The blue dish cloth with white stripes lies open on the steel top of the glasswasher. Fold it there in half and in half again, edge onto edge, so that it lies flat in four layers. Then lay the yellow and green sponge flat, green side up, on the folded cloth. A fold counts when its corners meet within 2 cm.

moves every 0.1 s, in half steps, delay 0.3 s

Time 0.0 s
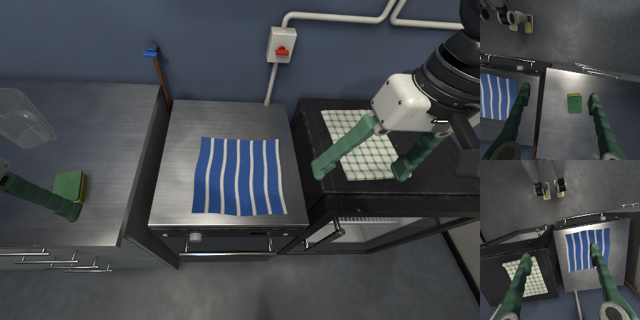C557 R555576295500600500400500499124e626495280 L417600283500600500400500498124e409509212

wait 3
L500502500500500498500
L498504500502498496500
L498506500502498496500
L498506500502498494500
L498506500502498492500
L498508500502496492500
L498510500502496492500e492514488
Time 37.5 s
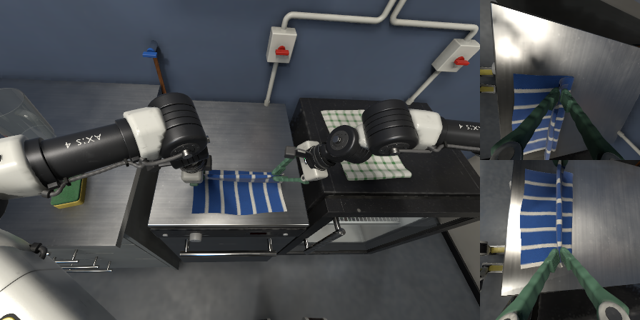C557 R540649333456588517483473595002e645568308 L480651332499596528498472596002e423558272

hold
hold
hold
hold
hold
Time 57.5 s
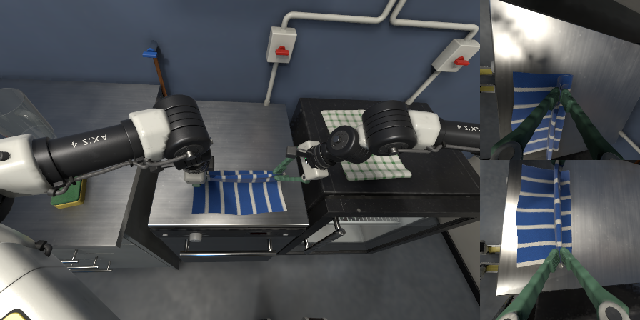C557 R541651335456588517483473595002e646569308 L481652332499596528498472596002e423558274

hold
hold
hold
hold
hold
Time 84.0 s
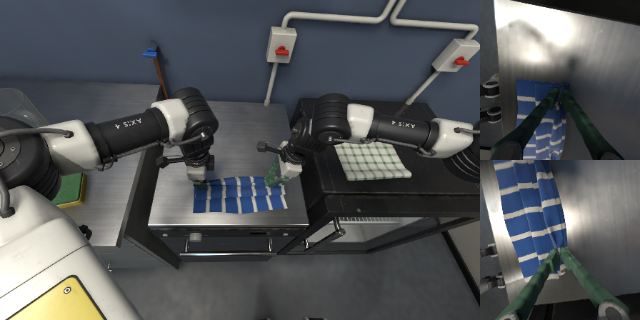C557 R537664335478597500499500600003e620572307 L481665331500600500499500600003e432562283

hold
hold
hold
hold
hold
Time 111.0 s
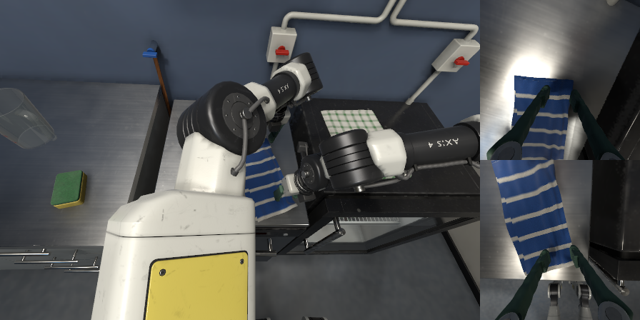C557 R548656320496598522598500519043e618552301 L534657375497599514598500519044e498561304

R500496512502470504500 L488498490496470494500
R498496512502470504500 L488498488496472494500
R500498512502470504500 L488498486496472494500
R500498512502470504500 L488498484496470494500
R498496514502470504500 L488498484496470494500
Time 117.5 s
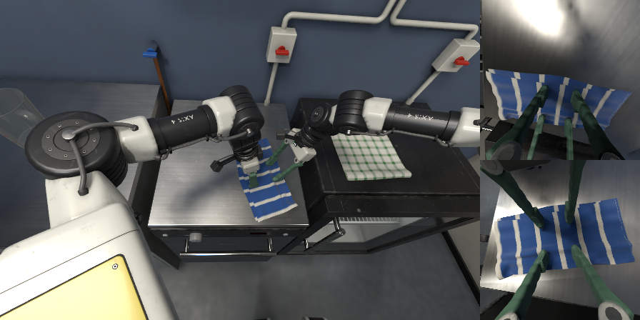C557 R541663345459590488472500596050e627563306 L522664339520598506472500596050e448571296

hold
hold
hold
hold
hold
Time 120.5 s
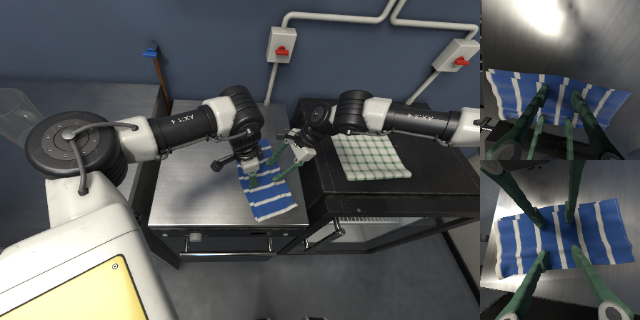C557 R541663345459590488472500596050e627563306 L522664339520598506472500596050e448571296

hold
hold
hold
hold
hold
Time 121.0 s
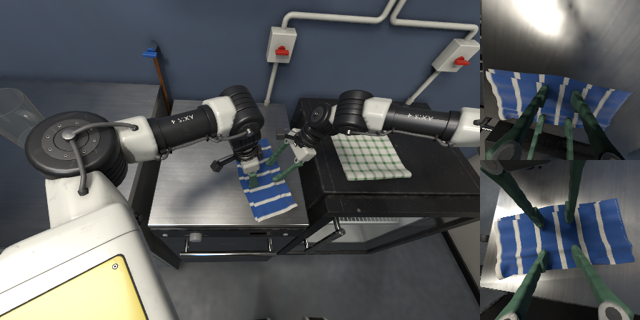C557 R541663345459590488472500596050e627563306 L522664339520598506472500596050e448571296

hold
hold
hold
hold
hold
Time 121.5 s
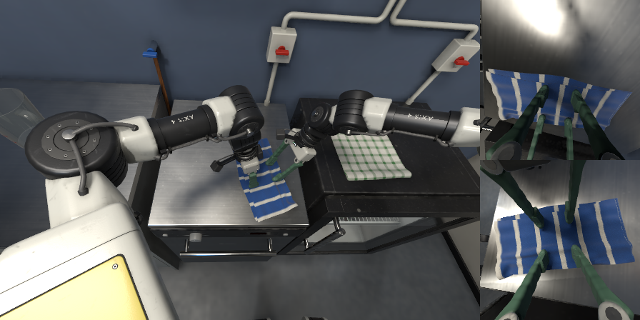C557 R541663345459590488472500596050e627563306 L522664339520598506472500596050e448571296

hold
hold
hold
hold
hold
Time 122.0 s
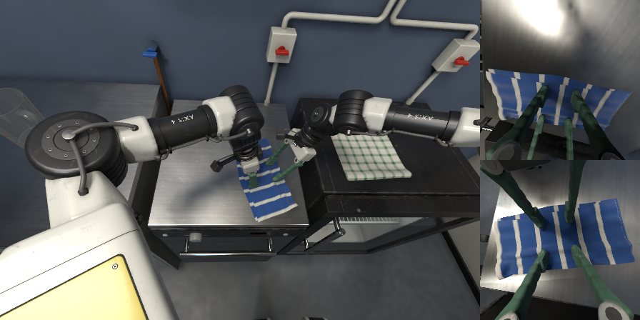C557 R541663345459590488472500596050e627563306 L522664339520598506472500596050e448571296

hold
hold
hold
hold
hold
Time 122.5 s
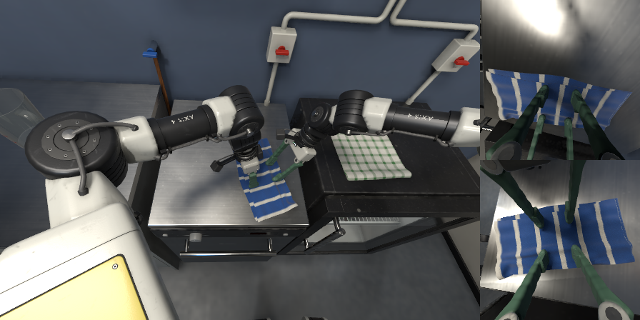C557 R541663345459590488472500596050e627563306 L522664339520598506472500596050e448571296

hold
hold
hold
hold
hold
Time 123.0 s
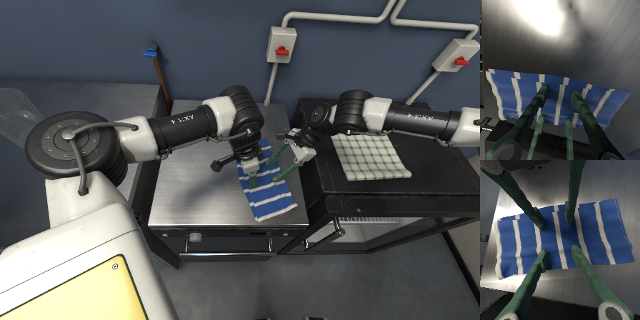C557 R541663345459590488472500596050e627563306 L522664339520598506472500596050e448571296

hold
hold
hold
hold
hold
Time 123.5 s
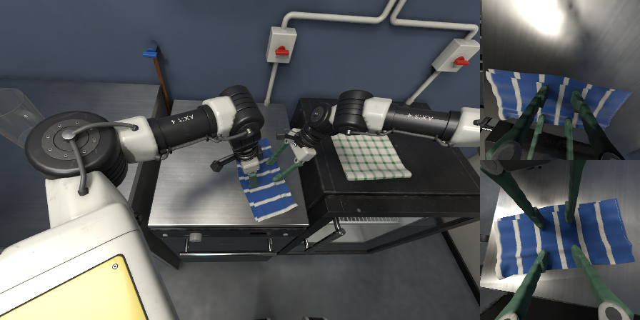C557 R541663345459590488472500596050e627563306 L522664339520598506472500596050e448571296

hold
hold
hold
hold
hold
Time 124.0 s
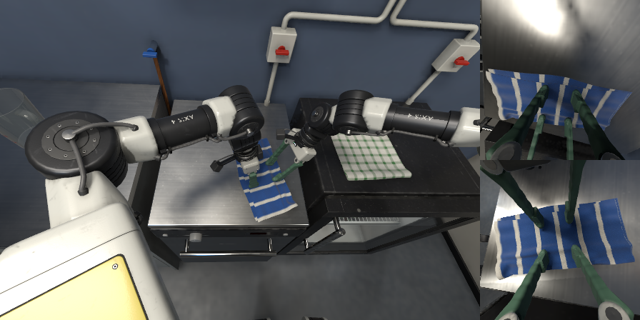C557 R541663345459590488472500596050e627563306 L522664339520598506472500596050e448571296

hold
hold
hold
hold
hold
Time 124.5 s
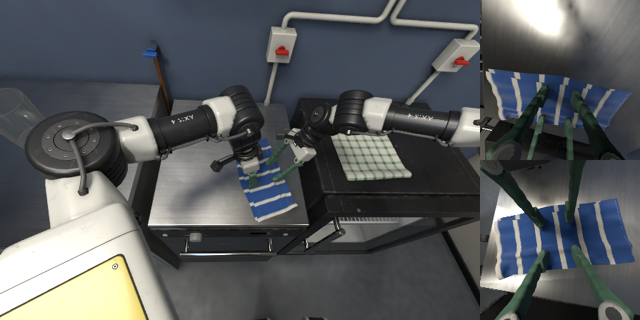C557 R541663345459590488472500596050e627563306 L522664339520598506472500596050e448571296

hold
hold
hold
hold
hold
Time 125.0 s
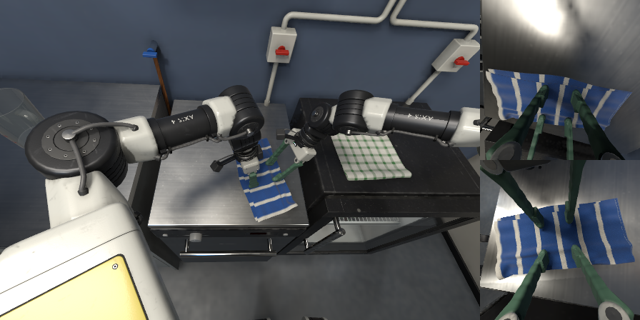C557 R541663345459590488472500596050e627563306 L522664339520598506472500596050e448571296

hold
hold
hold
hold
hold
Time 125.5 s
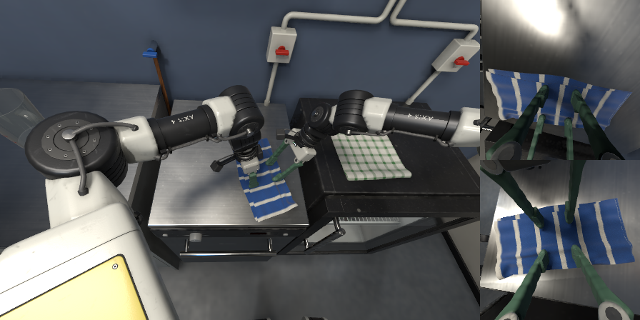C557 R541663345459590488472500596050e627563306 L522664339520598506472500596050e448571296

hold
hold
hold
hold
hold
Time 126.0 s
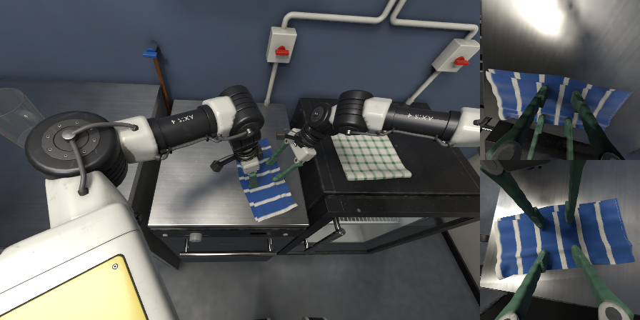C557 R541663345459590488472500596050e627563306 L522664339520598506472500596050e448571296

hold
hold
hold
hold
hold
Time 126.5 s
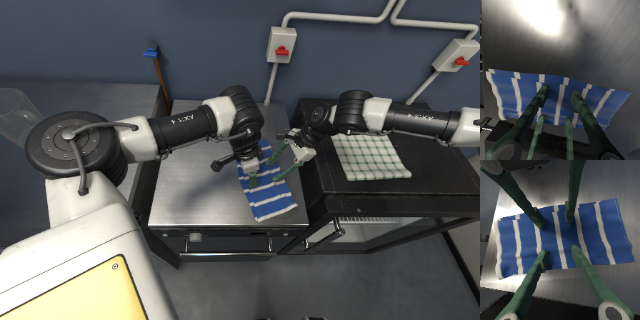C557 R541663345459590488472500596050e627563306 L522664339520598506472500596050e448571296

hold
hold
hold
hold
hold
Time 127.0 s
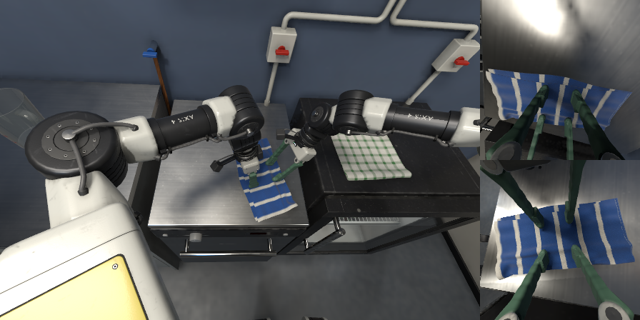C557 R541663345459590488472500596050e627563306 L522664339520598506472500596050e448571296

hold
hold
hold
hold
hold
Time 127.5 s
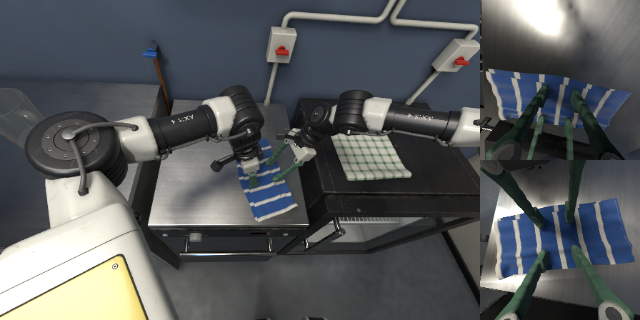C557 R541663345459590488472500596050e627563306 L522664339520598506472500596050e448571296

hold
hold
hold
hold
hold
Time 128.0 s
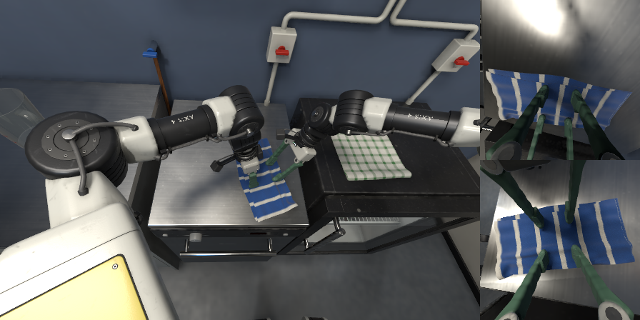C557 R541663345459590488472500596050e627563306 L522664339520598506472500596050e448571296

hold
hold
hold
R500506500500500500496 L498504500500500500496
R502508500500500500490 L498504500500500500490
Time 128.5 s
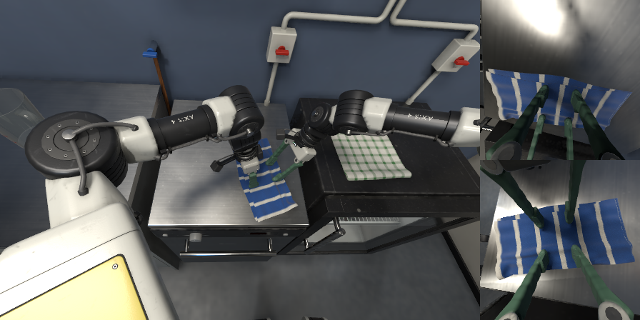C557 R541663345459590488472500596050e627563306 L522664339520598506472500596050e448571296

L500504500500500500490
hold
hold
hold
hold
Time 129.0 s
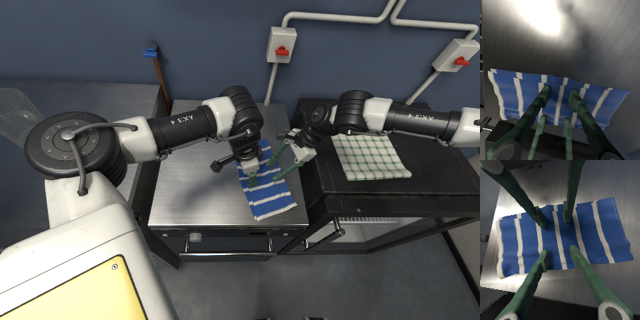C557 R541663345459590488472500596040e628563306 L522664339520598506472500596040e448571296

hold
hold
hold
hold
hold
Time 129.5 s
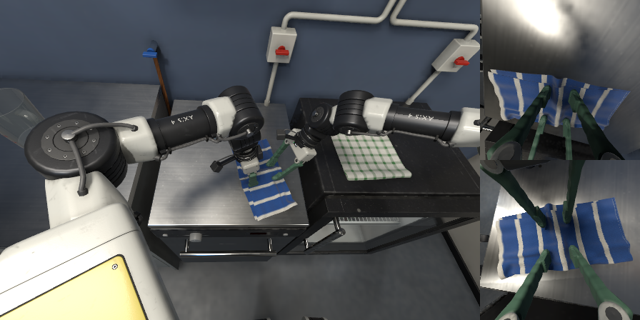C557 R541663345459590488472500596040e628563306 L522664339520598506472500596040e448571296

hold
hold
hold
hold
hold
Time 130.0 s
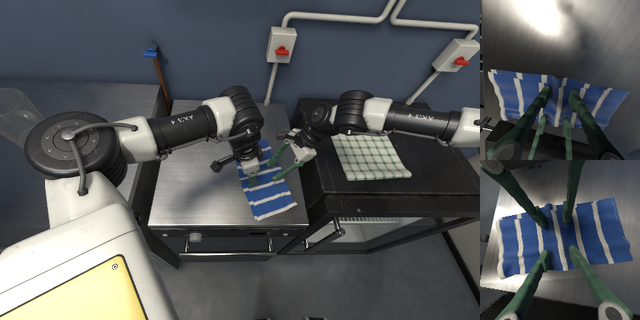C557 R541663345459590488472500596040e628563306 L522664339520598506472500596040e448571296

hold
hold
hold
hold
hold
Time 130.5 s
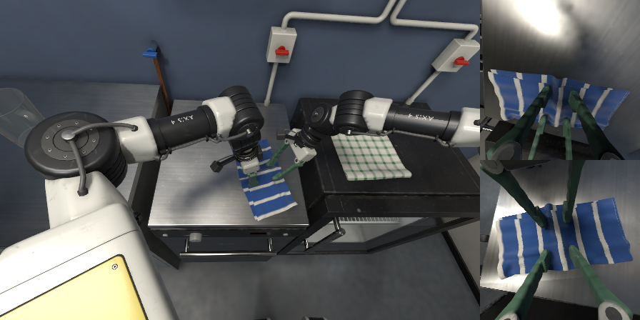C557 R541663345459590488472500596040e628563306 L522664339520598506472500596040e448571296

hold
hold
hold
hold
hold
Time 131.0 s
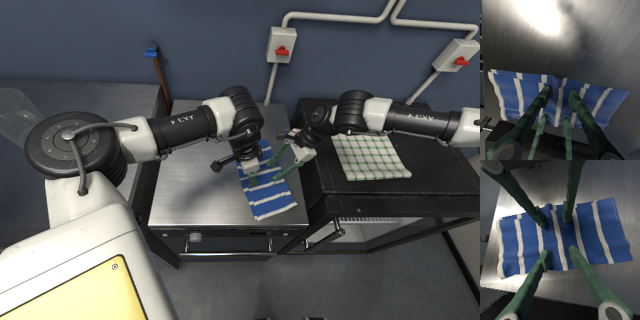C557 R541663345459590488472500596040e628563306 L522664339520598506472500596040e448571296

hold
hold
hold
hold
hold
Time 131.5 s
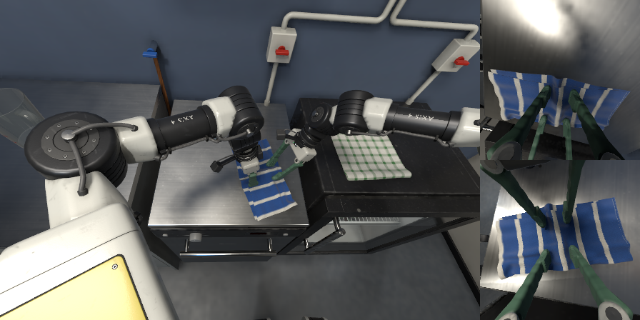C557 R541663345459590488472500596040e628563306 L522664339520598506472500596040e448571296

hold
hold
hold
hold
hold
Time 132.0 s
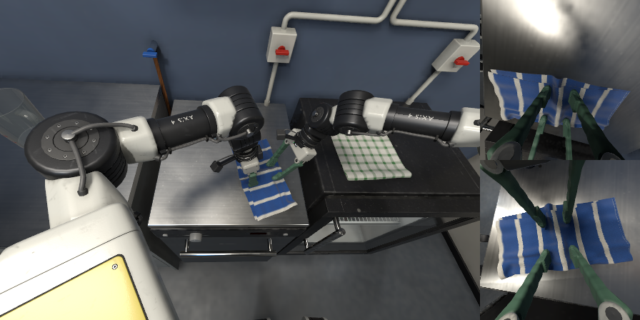C557 R541663345459590488472500596040e628563306 L522664339520598506472500596040e448571296

hold
hold
hold
hold
hold
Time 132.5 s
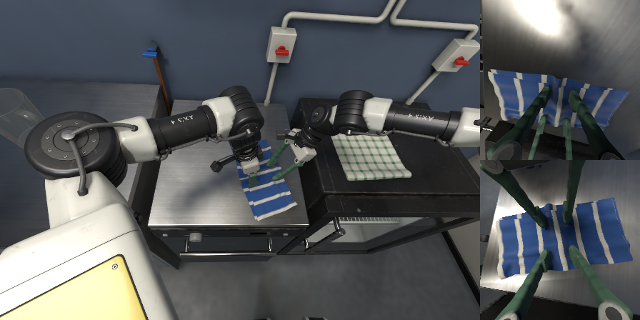C557 R541663345459590488472500596040e628563306 L522664339520598506472500596040e448571296

hold
hold
hold
hold
hold
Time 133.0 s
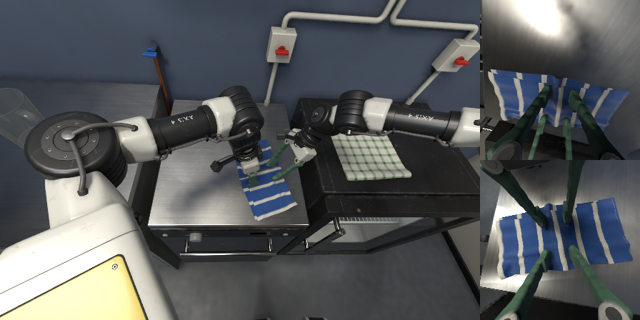C557 R541663345459590488472500596040e628563306 L522664339520598506472500596040e448571296

hold
hold
hold
hold
R500508502500500498496 L498504502500500500497
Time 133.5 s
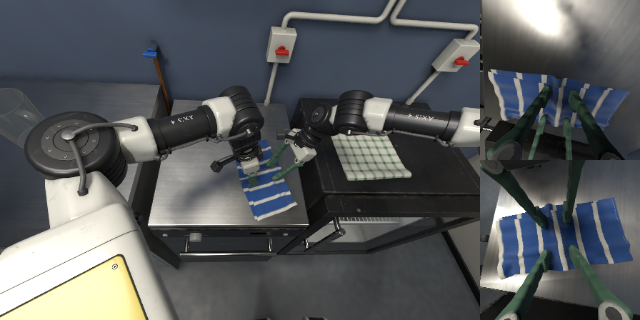C557 R541663345459590488472500596040e628563306 L522664339520598506472500596040e448571296

hold
hold
L500504500
hold
hold
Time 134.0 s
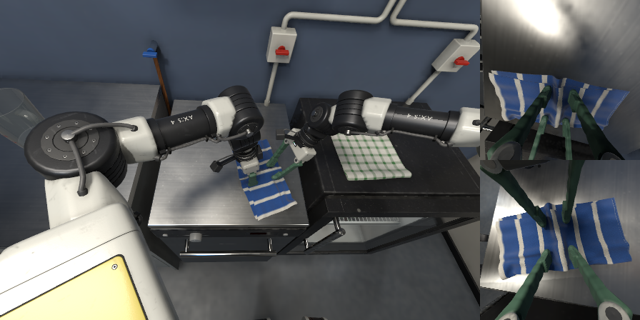C557 R541663345460591488472500596036e627563306 L522664339520598506472500596037e448572296

hold
hold
hold
hold
hold
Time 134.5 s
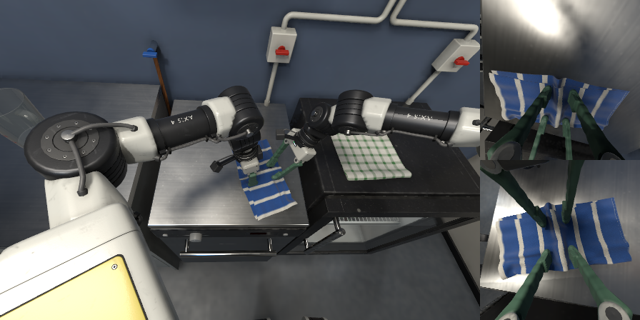C557 R541663345460591488472500596036e627563306 L522664339520598506472500596037e448572296

hold
hold
hold
hold
hold
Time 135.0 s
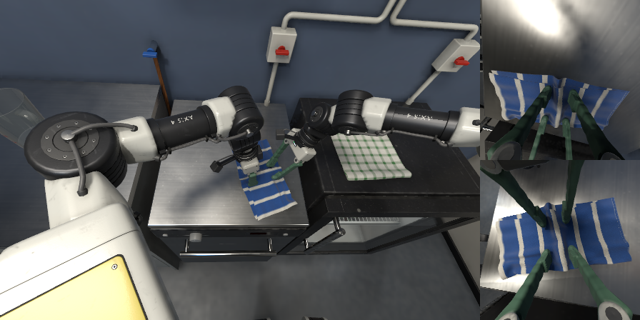C557 R541663345460591488472500596036e627563306 L522664339520598506472500596037e448572296

hold
hold
hold
hold
hold
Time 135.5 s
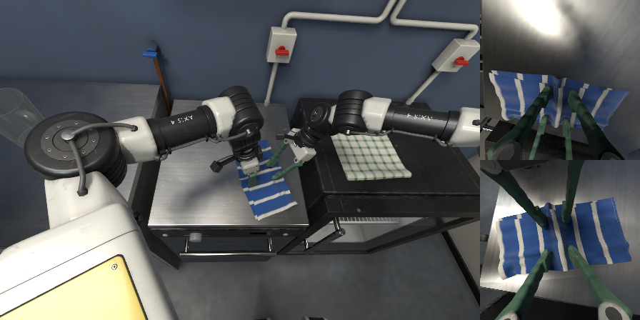C557 R541663345460591488472500596036e627563306 L522664339520598506472500596037e448572296

hold
hold
hold
hold
hold
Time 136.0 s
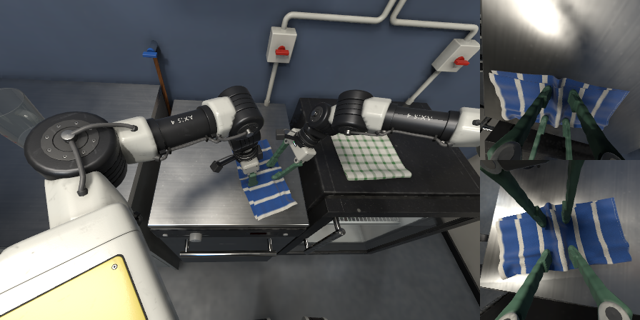C557 R541663345460591488472500596036e627563306 L522664339520598506472500596037e448572296

hold
hold
hold
hold
hold
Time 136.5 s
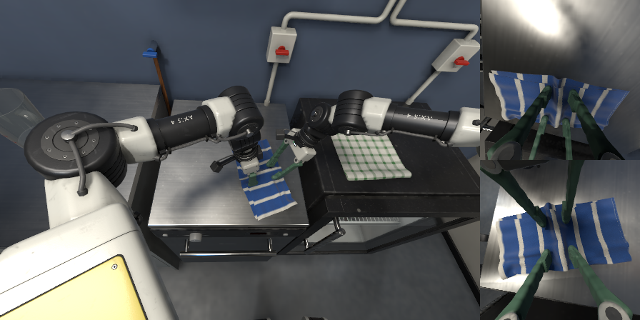C557 R541663345460591488472500596036e627563306 L522664339520598506472500596037e448572296

hold
hold
hold
hold
hold
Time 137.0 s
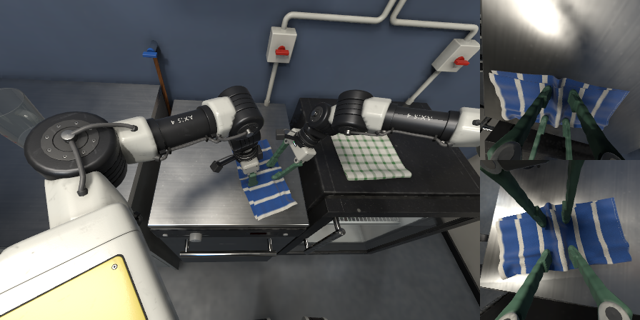C557 R541663345460591488472500596036e627563306 L522664339520598506472500596037e448572296

hold
hold
hold
hold
hold
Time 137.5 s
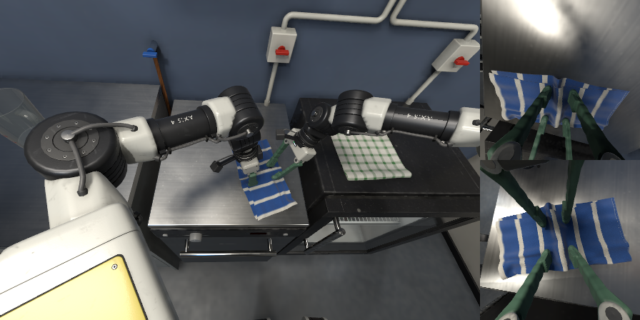C557 R541663345460591488472500596036e627563306 L522664339520598506472500596037e448572296

hold
hold
hold
hold
hold
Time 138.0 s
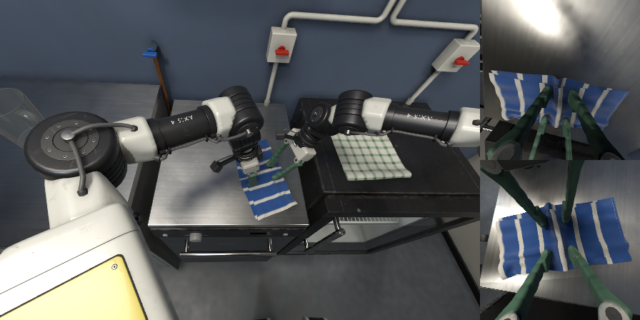C557 R541663345460591488472500596036e627563306 L522664339520598506472500596037e448572296

hold
hold
hold
hold
R500508500500500500496 L500504502500500500496
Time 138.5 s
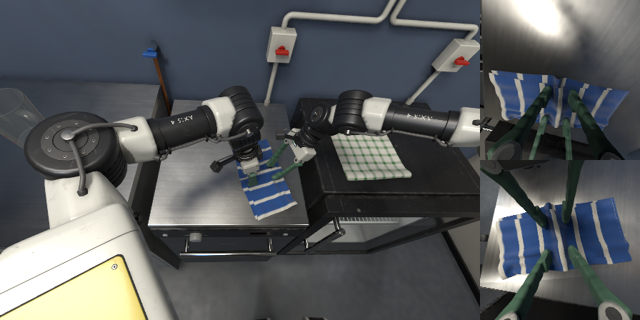C557 R541663345460591488472500596036e627563306 L522664339520598506472500596037e448572296

hold
hold
hold
hold
hold
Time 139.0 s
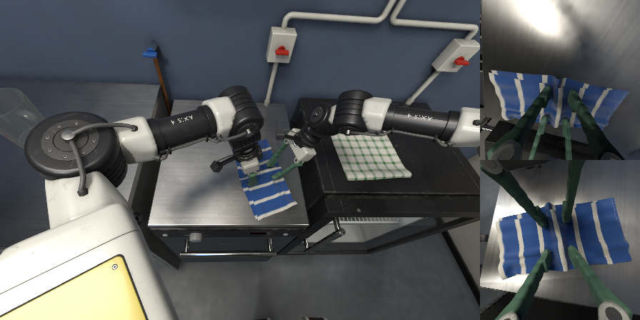C557 R541663345460591488471500596033e627563306 L522664339520598506472500596034e448572296

hold
hold
hold
hold
hold
